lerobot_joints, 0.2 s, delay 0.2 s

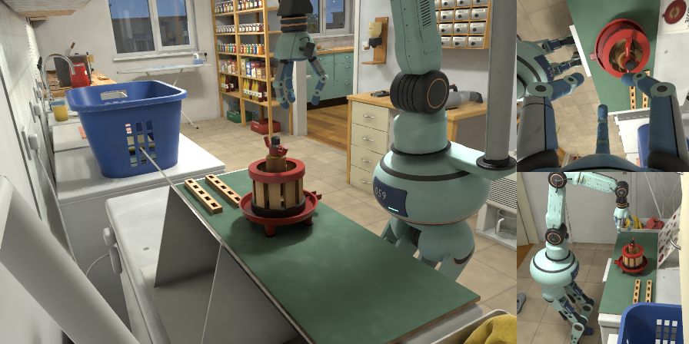R joints -9 0 103 -1 72 47, 388 56 309, -3 0 -100, 79 -62 -2, 63, tips 0 -40 147, 34 20 147, -34 20 147. Torso joints 280. Base. Camera 809 881 473, -33 -88 -34, -93 37 -6
{"j1.pos": -8.7, "j2.pos": -0.2, "j3.pos": 102.5, "j4.pos": -1.2, "j5.pos": 71.8, "j6.pos": 47.0, "grip.pos": 45, "thumb_x.pos": 0.0, "thumb_y.pos": -39.9, "thumb_z.pos": 146.7, "index_x.pos": 34.2, "index_y.pos": 19.8, "index_z.pos": 146.6, "middle_x.pos": -34.2, "middle_y.pos": 19.7, "middle_z.pos": 146.7, "t1.pos": 280.0, "forward.pos": 0.0, "left.pos": 0.0, "turn_left.pos": 0.0}

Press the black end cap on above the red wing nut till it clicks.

{"done": true}
